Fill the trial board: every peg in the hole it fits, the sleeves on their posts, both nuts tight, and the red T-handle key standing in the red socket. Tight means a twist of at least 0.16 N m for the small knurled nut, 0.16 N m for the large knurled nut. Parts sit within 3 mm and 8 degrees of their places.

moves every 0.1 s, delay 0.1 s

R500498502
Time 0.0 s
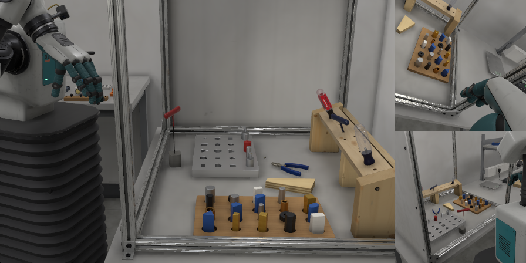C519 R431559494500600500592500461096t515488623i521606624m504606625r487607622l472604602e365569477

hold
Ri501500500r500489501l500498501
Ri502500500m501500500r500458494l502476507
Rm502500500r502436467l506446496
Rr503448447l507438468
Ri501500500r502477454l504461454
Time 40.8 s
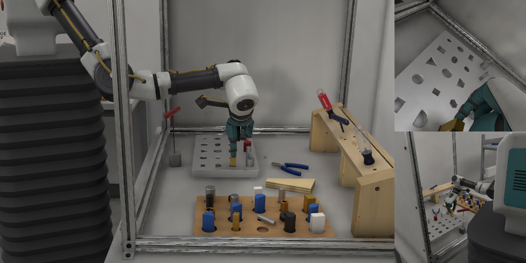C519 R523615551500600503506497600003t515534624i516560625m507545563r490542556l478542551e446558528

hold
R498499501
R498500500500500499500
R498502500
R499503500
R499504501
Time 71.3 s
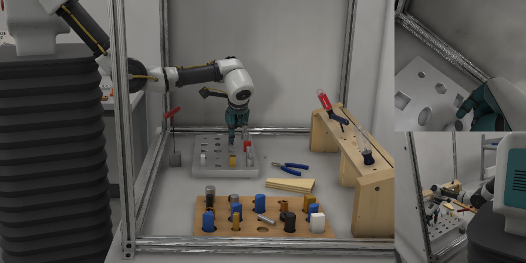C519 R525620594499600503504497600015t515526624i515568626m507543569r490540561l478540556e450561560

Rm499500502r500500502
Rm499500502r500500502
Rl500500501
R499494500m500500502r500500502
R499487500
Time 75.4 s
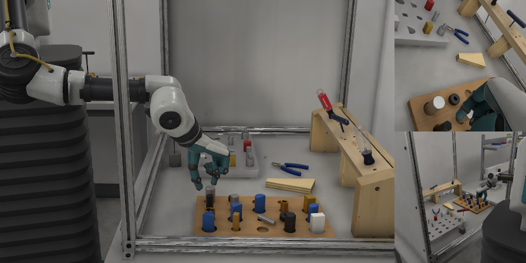C519 R504610489500600500581499559014t515527624i515567626m506543574r490540566l479539560e409544482

hold
hold
hold
hold
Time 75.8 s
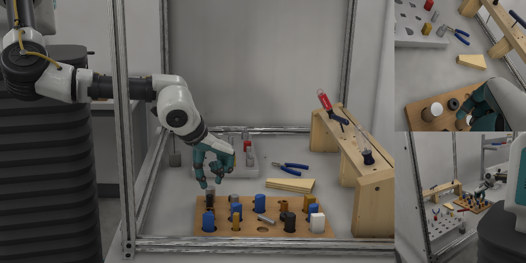C519 R505610490500600500581500559014t515527624i515567626m506543574r490540566l479539560e409543482

hold
hold
hold
R500502501
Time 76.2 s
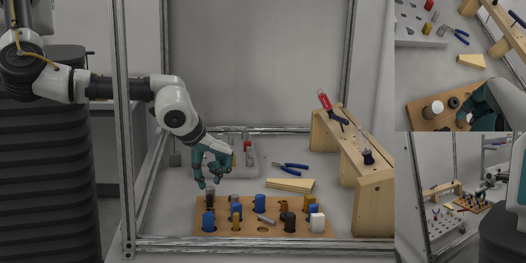C519 R505610490500600500581500559014t515527624i515567626m506543574r490540566l479539560e409543482

R499506501
R499508501
R500508501
R500508501
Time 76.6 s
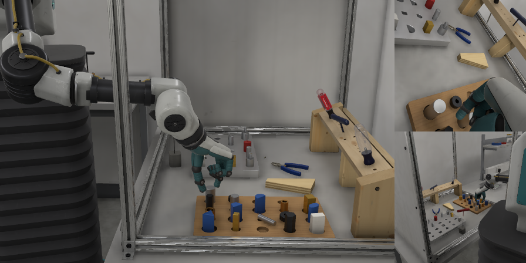C519 R505613489500600500581500559014t515527624i515567626m506543574r490540566l479539560e410546484

R500508501
R500507501
R499507501
R499507501
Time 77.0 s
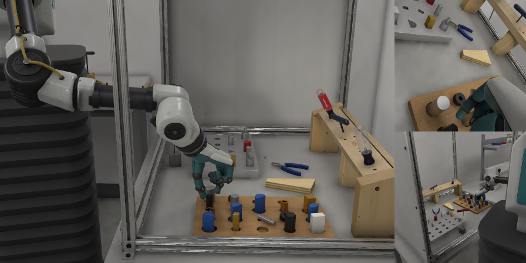C519 R505617490500600500581500559014t515527624i515567626m506543574r490540566l479539560e411548487

R499506501
hold
hold
hold
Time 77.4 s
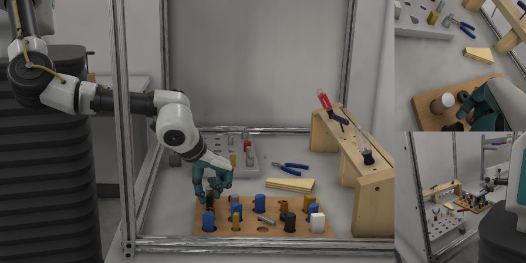C519 R505620490500600500581500559014t515527624i515567626m506543574r490540566l479539560e411549488

hold
R500499501
R500499500
hold
hold
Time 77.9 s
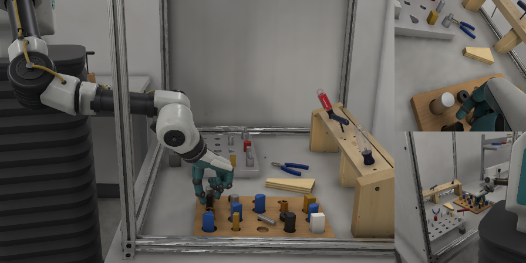C519 R505620489500600500581500559014t515527624i515567626m506543574r490540566l479539560e411550488

hold
Rt500505500i501494500
hold
Rt500505500
Rt500505500i500494500
Ri500495500
